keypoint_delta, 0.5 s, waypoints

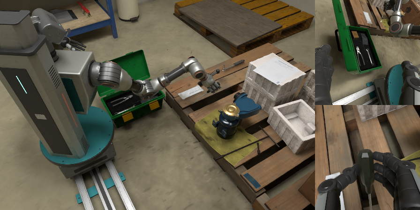R 323 1085 1184, 58 78 26, 30 9 -95, 21, tips 0 -21 145, 23 17 147, 0 18 147, -23 18 147. L -556 911 1391, 85 51 -15, 10 -43 -90, 126, tips 0 76 145, 23 -74 147, 0 -74 147, -23 -74 147. Base. Camera 1399, -3 72 69, 100 4 0

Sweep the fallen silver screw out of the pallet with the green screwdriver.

R412488457473526470487505516t500522491i500487495m500488496r500487495 L500500500 B500500500
